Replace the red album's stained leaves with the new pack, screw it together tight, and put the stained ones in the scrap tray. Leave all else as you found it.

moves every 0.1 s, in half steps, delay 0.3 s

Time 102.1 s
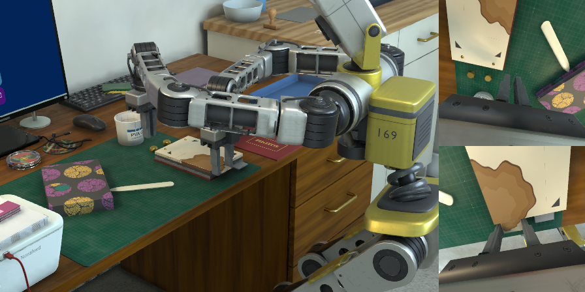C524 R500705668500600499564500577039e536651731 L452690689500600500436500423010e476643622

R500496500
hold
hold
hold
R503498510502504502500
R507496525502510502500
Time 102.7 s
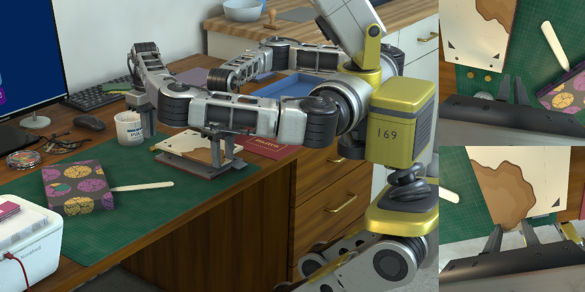C524 R500701668500600499564500577039e536649731 L452690689500600500436500423010e476643622

R515494550500516500500
R522492572500524500500
R530492589502530500500
R536492598502532500500
R536490602500534500500
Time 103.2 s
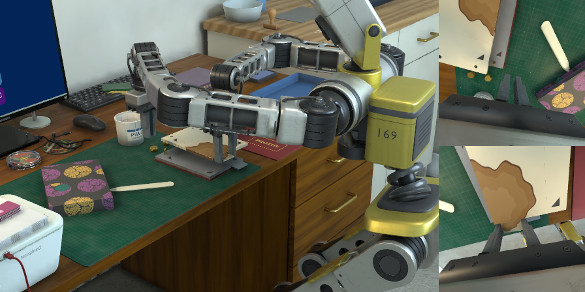C524 R502700676500600499571501571039e538649736 L452690689500600500436500423010e476643622

R534490602502536500500
R532492601502534498500
R530494599502534498500
R530494599502534500500
R532492601502534500500
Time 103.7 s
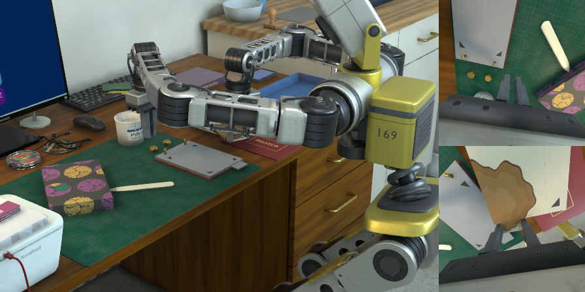C524 R511698702499600500589501545039e552648759 L452690689500600500436500423010e476643622

R534492602502536500500
R535496604502536500500
R534496602502534500500
R532496601502534500500
R530498601502534500500
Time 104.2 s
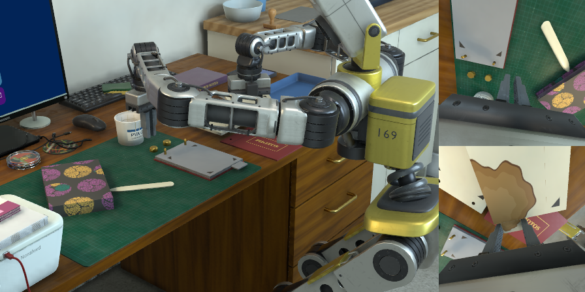C524 R519696730499600500599501514039e573648774 L452690689500600500436500423010e476643622

R528502601502536498500e567498515
R530504603502536498500
R532504603502534500500
R532504603502534500500
R530504603502534500500
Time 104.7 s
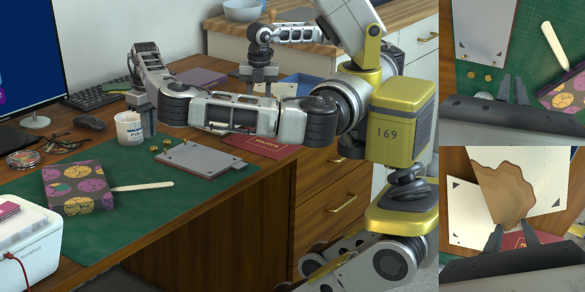C524 R527696757500600499598500481039e594649781 L452690689500600500436500423010e476642622

R530504601502534500500
R529502595502532500500
R527500581502528498500
R523500565502524498500
R514500544502516500500
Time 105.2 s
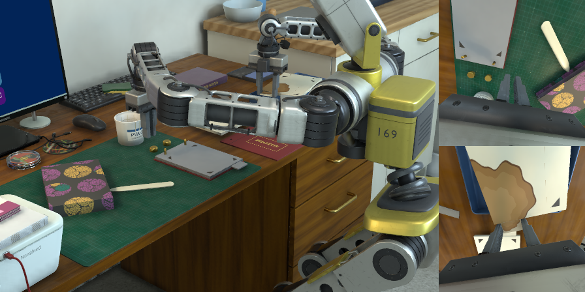C524 R536698785499600500587500451039e607650783 L452690689500600500436500423010e476642621

R508500527502508500500
R504500512500504500500
R503500504500502498500
hold
hold
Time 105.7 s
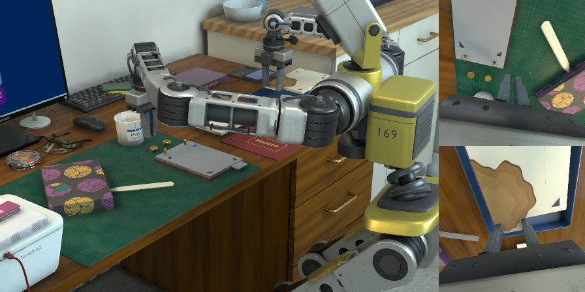C524 R540698798499600500578501438039e610650783 L452690689500600500436500423010e476642622

R500516498
R502532498
R504546497502502498500
R501550496
R499540496
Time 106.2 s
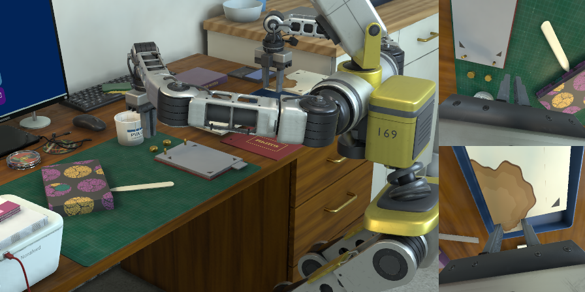C524 R540700798500600500578500438039e610650783 L452690689500600500436500423010e476642622

R500524500500500500517
R500510500
hold
hold
hold
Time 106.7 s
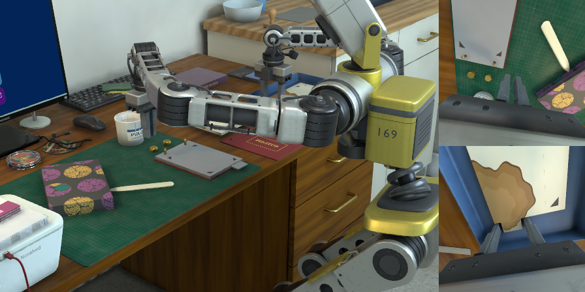C524 R540710797500600500577500437056e611653782 L452690689500600500436500423010e476642622

hold
R500484500e500486502
R500464500
R498444500
R493438493
R480454472
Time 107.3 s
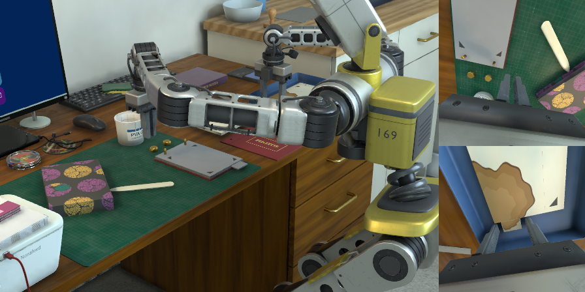C524 R540708797500600500578500437056e611652782 L452690689500600500436500423010e476643622

R467476450
R454494430
R449502420
R451508426
R462510443
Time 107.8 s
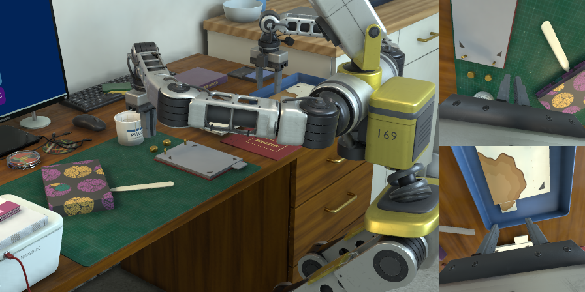C524 R535697790500600500577500437056e608649783 L452690689500600500436500423010e476643622

R477516465498502500500
R490520483
R497516494
hold
hold
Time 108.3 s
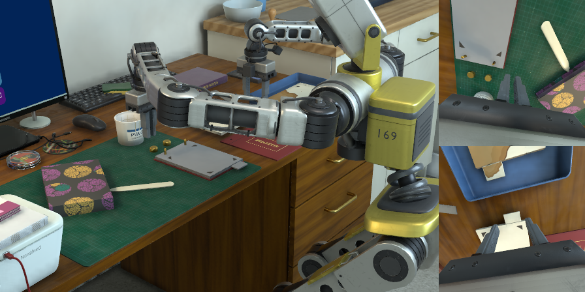C524 R525700775501600500577499436056e597650782 L452690689500600500436500423010e476643622

R500500502
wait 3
R502508502
R507518505
R507528505
R504534501
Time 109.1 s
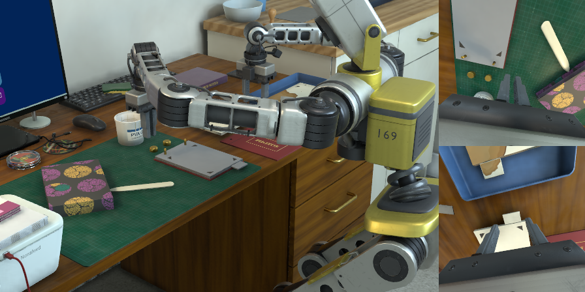C524 R525701774500600500577499436056e597651782 L452690689500600500436500423010e476643622

R500530500
R500522502502502502500
R500512500
R502504500500500500500
hold
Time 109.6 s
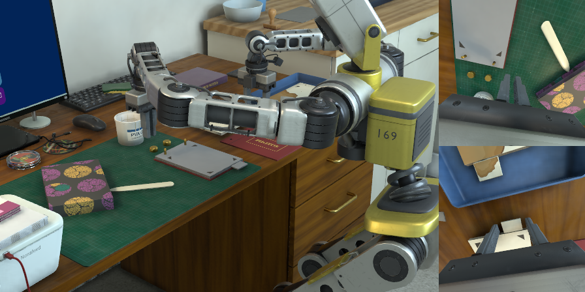C524 R526708775500600500577500436056e598653782 L452690689500600500436500423010e476643622

R500500500500500500460
R498500500500500500460
R500500500500500500460
R500500500500500500490
R500500500500500500490
R500500500500500500490
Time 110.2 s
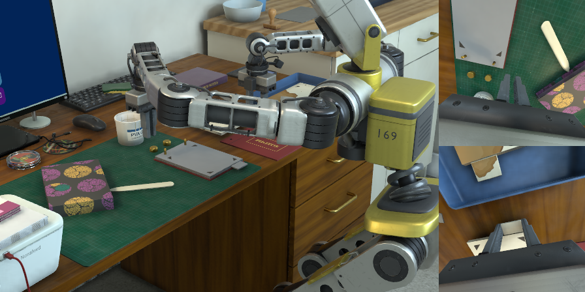C524 R526710775500600500577500436039e598654782 L452690689500600500436500423010e476643622

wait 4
R500494500
R500486500
R500476500
R500474500
R500478500
R498484500
R498490500
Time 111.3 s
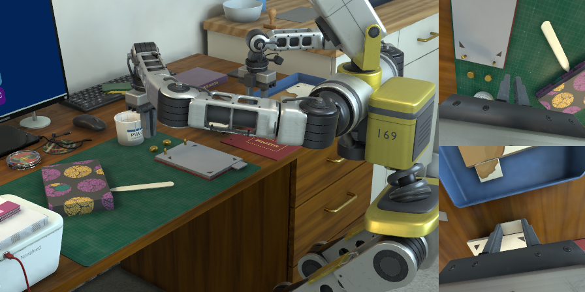C524 R527706775500600501577500436039e598653782 L452690689500600500436500423010e476643622

hold
hold
hold
R498498488498506502500
R494496473498512502500
R489494451498522500500e484492498
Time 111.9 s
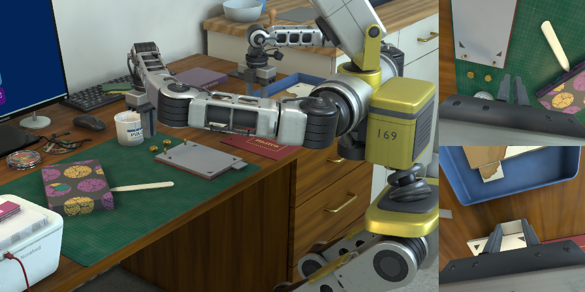C524 R526703775500600500577500436039e598652782 L452690689500600500436500423010e476643622

R485492431500530500500
R483490420500534502500
R482490416498534502500
R483490418498536500500
R485490417498536500500
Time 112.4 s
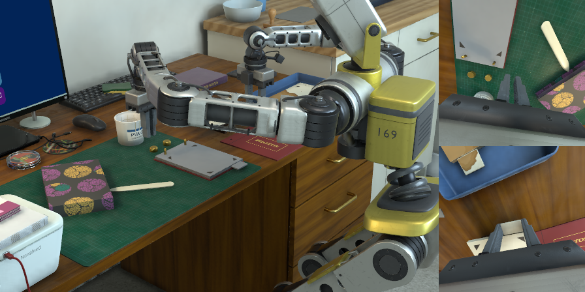C524 R524702766500600500565500424039e595651782 L452690689500600500436500423010e476642622

R485492417498536502500
R482492416498536502500e447490483 Le500500502
R482492414498538502500
R484492411500538500500
R486492411500536500500
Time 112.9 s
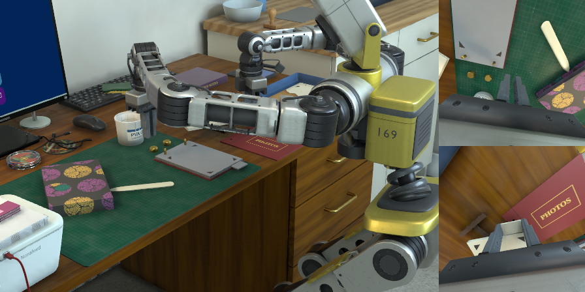C524 R520700743500600500537500407039e583650779 L452690689500600500436500423010e476642622

R486494409500536502500
R487496407498536502500
R487500405498536502500
R484502401500538502500
R484502395500538502500
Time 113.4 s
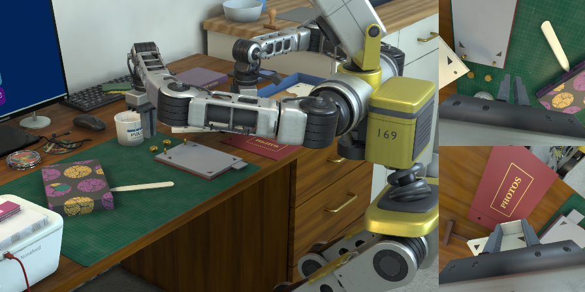C524 R516699719500600500503500400039e567648771 L452690689500600500436500423010e476642622

R485502393500536502500
R486504395498536502500
R486502395498536502500
R484502397500536500500
R485502407500532500500
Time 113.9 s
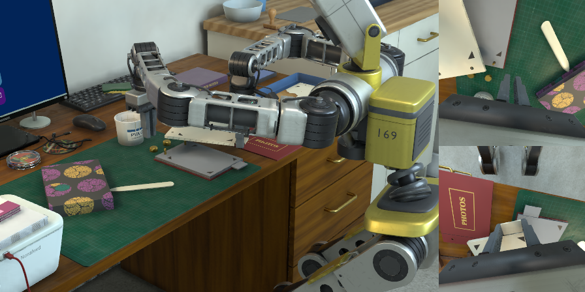C524 R513699692500600500469500405039e548648754 L452690689500600500436500423010e476642622

R487502421500526502500
R485506448500520502500
R480508472500514502500
R477510497
R481510511
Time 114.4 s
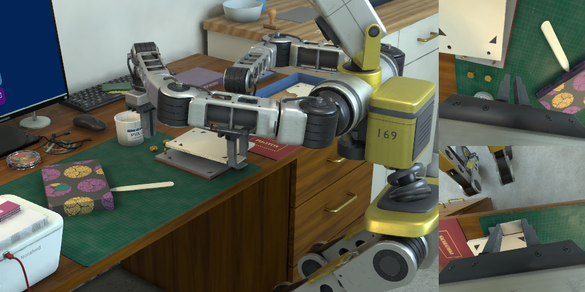C524 R509700666500600500442500419039e536647733 L452690689500600500436500423010e476642622

R489506512
hold
R498498500502502502500
hold
R500500500502500500500
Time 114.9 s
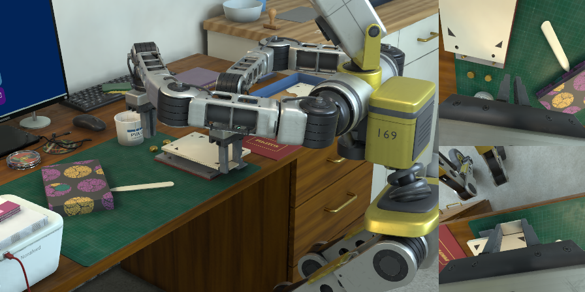C524 R505702664499600500437499423039e535648730 L452690689500600500436500423010e476642622

hold
hold
R500498500
R498498502
R489502510
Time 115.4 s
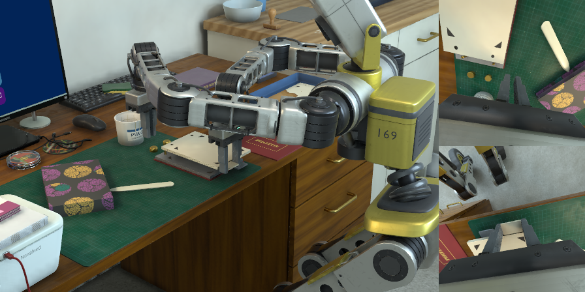C524 R504702664499600501436500423039e535648729 L452690689500600500436500423010e476642622

R480508517
R478512519
R482512517
R489510510
R495508505
R500504502500498500500
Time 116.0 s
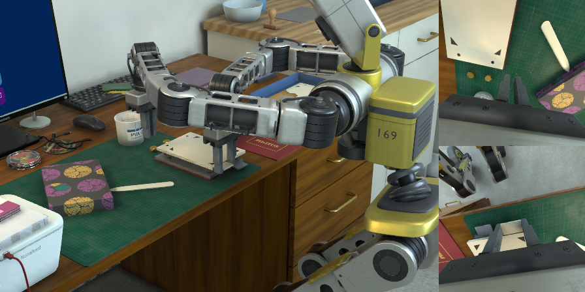C524 R501704667500600500436500423039e536649730 L452690689500600500436500423010e476642622

hold
hold
hold
hold
R500504502
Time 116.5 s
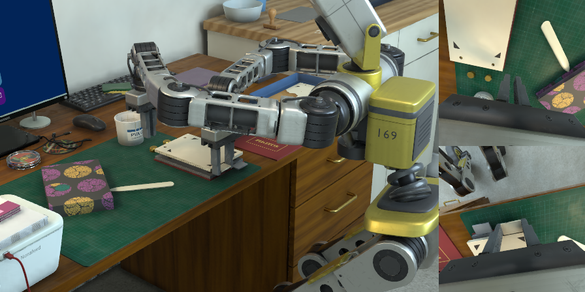C524 R500706668500600500437500422039e536650731 L452690689500600500436500423010e476642622

R503508504
R503514504500500500500
R502516502
R500510500500500498500
R500502500
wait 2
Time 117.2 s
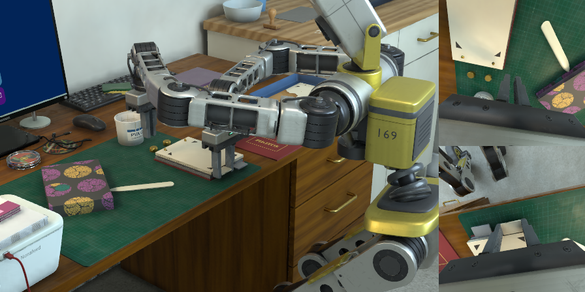C524 R500709669500600500437500422039e536652732 L452690689500600500436500423010e476642622

hold
R500502500500500500517
hold
hold
hold
R500490500
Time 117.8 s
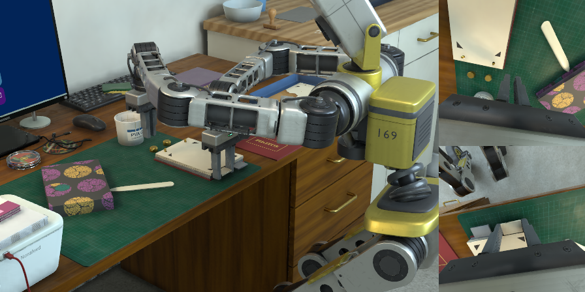C524 R500709669500600500437500422055e536652731 L452690689500600500436500423010e476642622

R500474500
R503458504
R508448511
R518454530
R531472552
R540490573500500500460 L508502503
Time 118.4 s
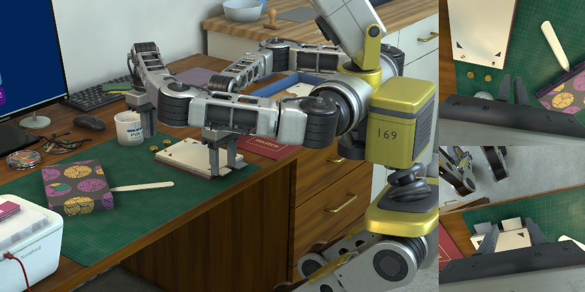C524 R500704669500600500437500422056e536649732 L452690689500600500436500423010e476642622

R546500583500502500460 L523504507
R548502586500502498465 L544506514
R548502588500500498500 L570508525
R549502590 L587510530
R549502592 L595510529e502498518
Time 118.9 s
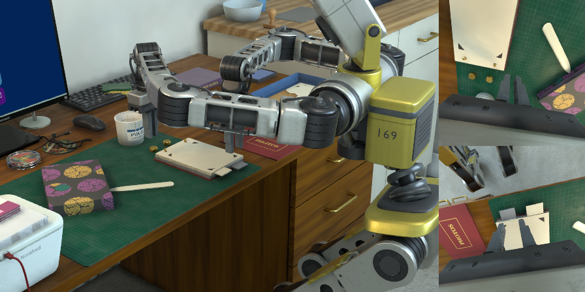C524 R509698684499600500437500422016e544646748 L455691690500600500436500423010e476643621

R551500592 L595510527
R553500592 L593510528
R555500591 L595510529
R553500592 L597508529
R551500590500502500500 L595510527e514494544
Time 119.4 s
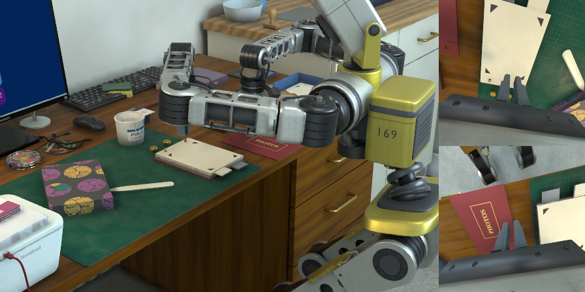C524 R522698709500600500437500423010e563647768 L477693697499600500436499423010e476643625

R550500586e601500529 L593512528
R543506575 L582520523
R532520558 L558534514
R521532537 L535544507
R510532517 L517536504
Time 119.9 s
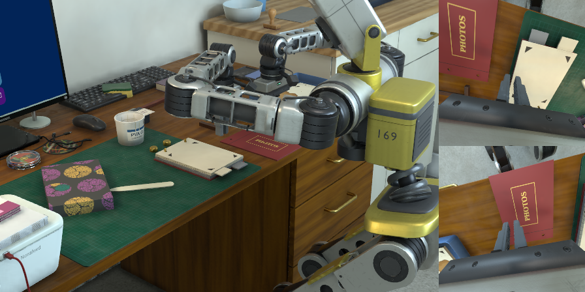C524 R536698733500600499436499423010e590649781 L502696705500600500436499423010e479642637

R505524505502500500500 L504524499
hold
R500502500
hold
hold
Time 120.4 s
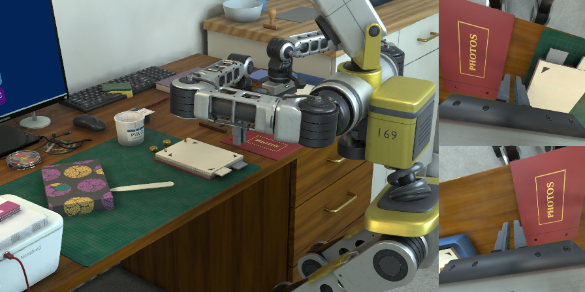C524 R541704742500600500436500423010e601651782 L511705707500600500436500423010e481647642

L500500500
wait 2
R500510500 L502510502
R498522498 L502522502
R498530498 L504530499
R498530498500502500500 L504530499
R497522496 L506522503502502500500
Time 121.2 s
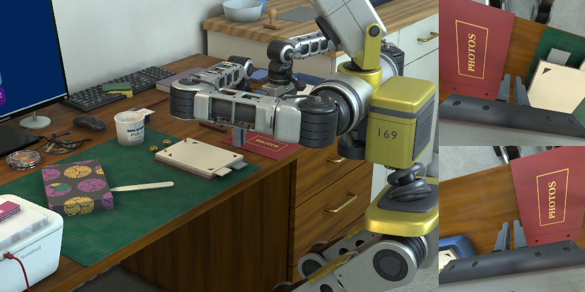C524 R541706742500600500436500423010e601652782 L511706708500600500436500423010e481647642

R495510495 L507510507
R493502493 L505504507
R493500495 L505502507
hold
R495500497
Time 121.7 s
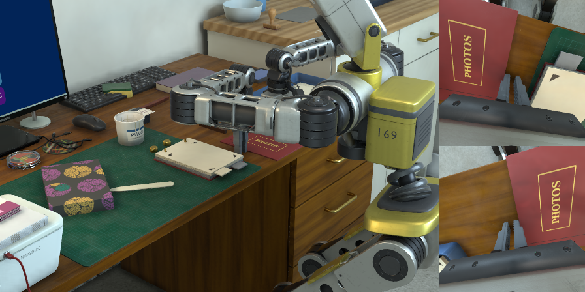C524 R540711741500600500436500424010e599654782 L512711708500600500436500423011e481650643

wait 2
R495488497 L503490506
R495474497 L505476505
R497462494 L505462503
R497456494 L506458503
R497460496 L505460503
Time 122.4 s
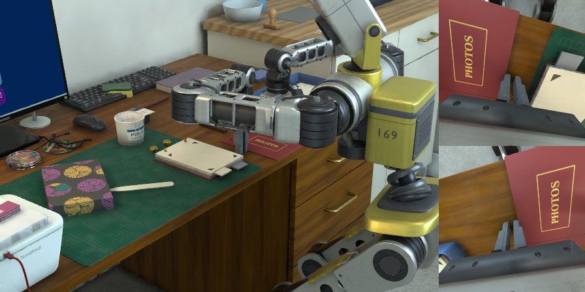C524 R540711741501600501435501424009e598654782 L513711708500600500436499423009e481650644

R497468496 L505468503
R497482496 L505480503
hold
hold
hold
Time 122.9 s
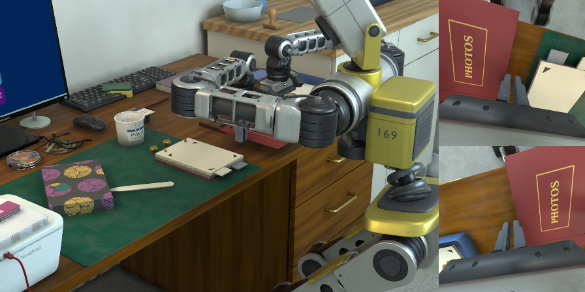C524 R540701741501600501435501424009e598650782 L513702708499600500436499423009e481646644

R486498484 L493498493
R472496470 L481496478
R453496450e429492485 L462496459
R436494434 L446496445
R427496423 L434496434
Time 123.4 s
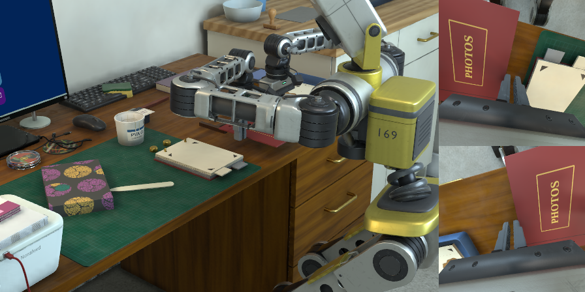C524 R538701739501600501435501424009e597650782 L511701707499600500436499423009e481645643

R427498421 L432494431
R429496421 L434494430e487496409
R429494421 L436496432500500498500
R429494423 L436498432
R431494427 L439500436
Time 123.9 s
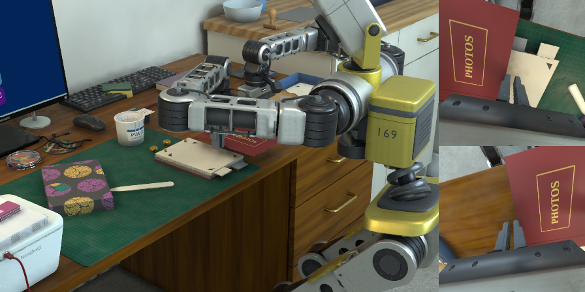C524 R522700722501600501435502424009e574649775 L495700690499600500436500423009e475646623

R438496444 L445500453
R447502467 L454502474
R458506490 L465504499
R470506502 L478506513
R482504504 L490504514
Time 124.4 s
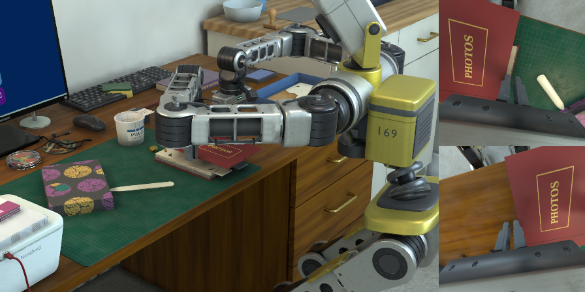C524 R506699706501600501435502424009e554648760 L478700674500600499436499423009e475646603

R492500499498498502500
hold
hold
hold
R484504504 L494502513
R474508514 L483506521
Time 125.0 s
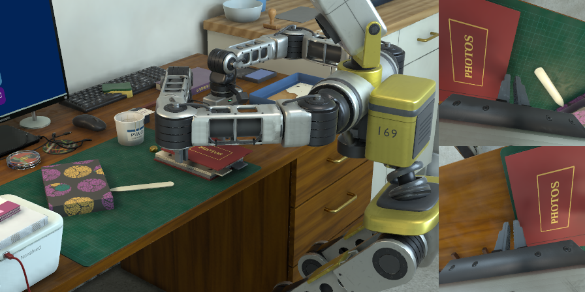C524 R501700707501600501436502423009e551649757 L474701674500600499436499423009e475647603

R470512516498498502500 L481512523502498498500
R474512514 L485512522
R483512506 L490510516
R492510499 L497508508
hold
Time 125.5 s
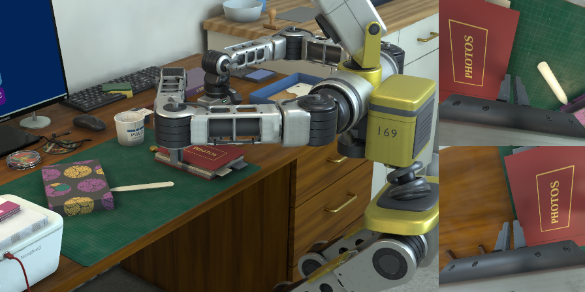C524 R496703710501600501436502423009e550650757 L470703677500600499437499422009e475648605

R497500496 L505502505
hold
hold
hold
R497502496 L505500505
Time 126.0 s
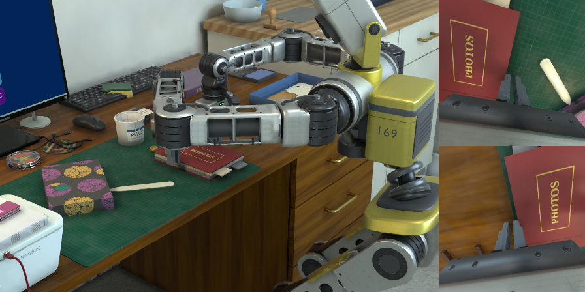C524 R495705711501600501436501423009e550651757 L468705678500600499437499422009e475649607

R497504496 L505502505
R497506496 L503504506
R496506499 L503504506
L503502506
hold
R497502496
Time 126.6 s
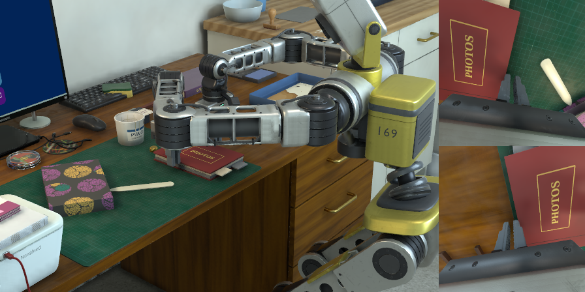C524 R495706711501600501436501423009e550651757 L468706678500600499437499422009e475649607

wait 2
R500502500 L500502502
R503502504 L497502496
R505502507 L495502495502500500500
R507498509 L493498493
R505482505 L493482495
R502466502500498500500 L496466499500498500500
R504460499500488500500 L499460504500488500500
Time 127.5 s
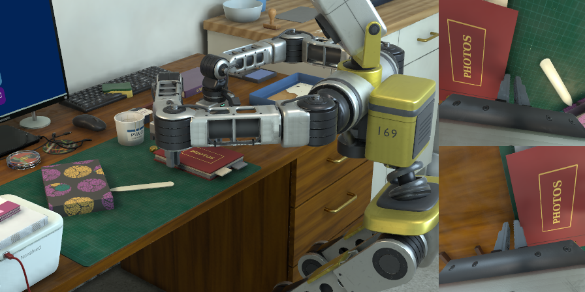C524 R496706712500600500436500423010e551651758 L468706678500600500437500423010e475650606

R508462497500474500500 L497464508500474500500
R515478494500448500500 L492476517500448500500
R523494493500424500500 L491492525500426500534e499490524
R525500491500412498500 L490502530500412500500
R527500488500408498500 L488502530500408500500
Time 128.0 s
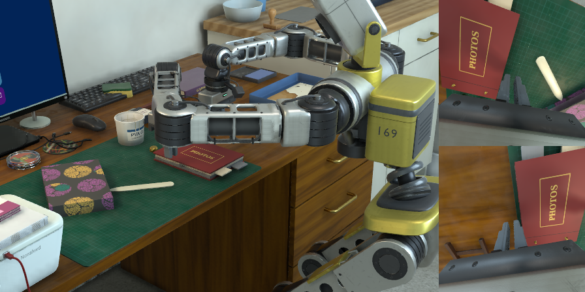C524 R497698712500600500444500417010e552648759 L467698678500600500444500417010e475647606

R527500490500406500500 L486502532500406500500
R527500492498406500500 L486502532500406500500e501494536
R527500490498406500500 L486500532500406500500
R527500488500406500500 L484500532500406500500
R527500490500406500500 L484502530500406500500
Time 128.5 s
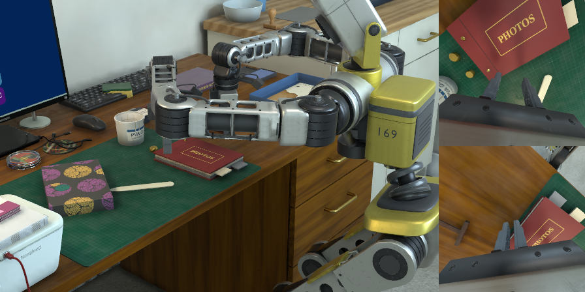C524 R504697710500600500520500402010e554648761 L463698686500600500520500402044e475646614

R527500490500406500500 L486502530500404500500e505496534
R522502487504406499500 L488500530500404500500
R511502480508406501500 L488500530500406500500
R493500467514408502500 L488502530500406500500
R477498453523412507500 L486504532500406500500e509496537
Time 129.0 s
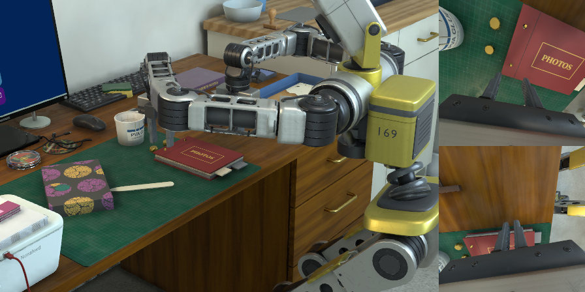C524 R511697707499600500588500452010e556649763 L459698694501600500588499453044e476645624

R464498442528412510500 L486502532500406500500
R455498440530414512500 L488500530500406502500
R458498443528422510500 L488502530500406500500
R465498450521436509500 L488502532500408500500
R477504467513458506500 L490508528500420500500
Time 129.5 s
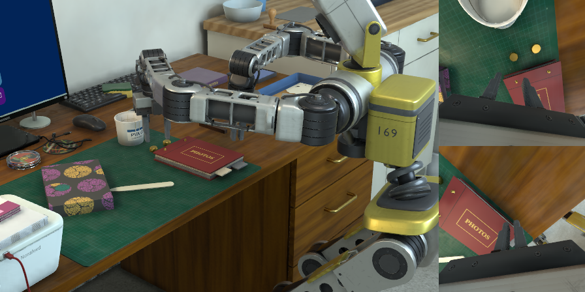C524 R508697697491599514594504535010e547645753 L456698703501600500593499538044e478645634

R487510482507478505500 L491514521500438502500e512502527
R495508493 L491522511500462502500
R500504498500498500500 L495524507500484500500
L498518502
R500500500500500500500 L500508500500500500500
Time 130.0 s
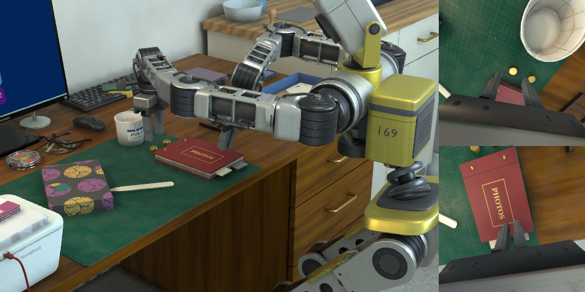C524 R500698686474594522565500576010e540642741 L453700710500600500541500591044e481646643

hold
hold
hold
R500512502 L500512500
R502522502 L502524498
R502530500 L502530498
